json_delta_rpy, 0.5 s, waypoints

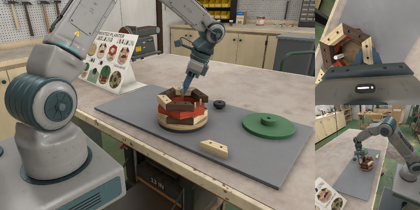R 553 48 113, -25 30 -92, 78 63 0, 27. Base. Camera -54 -531 426, 58 70 -41, 76 -65 -4

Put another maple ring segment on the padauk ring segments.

{"arm": {"position": {"x": 0.0, "y": 0.0, "z": -4.0}, "rotation": {"roll": -0.1, "pitch": 0.0, "yaw": 0.2}, "grip": 0.16}, "base": {"forward": 0.1, "left": 0.0, "turn_left": 0.0}}
